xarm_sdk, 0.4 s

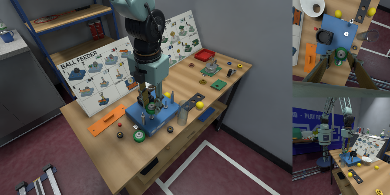R 812 66 137, 0 0 -100, 16 -99 0, 53. Base. Camera 525 -275 626, 44 57 -70, 74 -67 -8
arm.set_servo_cartesian([811.8, 66.5, 136.7, 180.0, 0.0, 9.2])
arm.set_gripper_position(255)
base.move(0.0, 0.0, 0.0)

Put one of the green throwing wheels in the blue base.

arm.set_servo_cartesian([810.3, 66.6, 132.5, 180.0, 0.1, 9.2])
arm.set_gripper_position(209)
